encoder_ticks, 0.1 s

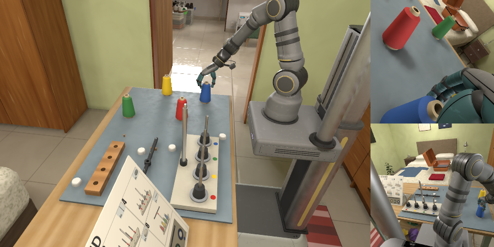R joints 33 16 -17 124 64 43 -114, 375 -205 100, 0 0 -100, 96 28 0, 44, tips 13 10 105, 17 67 106, 4 66 105. Torso joints 530. Base. Camera 373 889 662, 7 -80 -59, -99 -11 3
2420,2225,1854,3463,2772,2535,750,44,13,10,105,17,67,106,4,66,105,530,0,0,2048

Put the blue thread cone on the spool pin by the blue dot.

2420,2225,1854,3464,2772,2535,749,37,13,13,105,17,62,106,4,61,105,530,0,0,2048
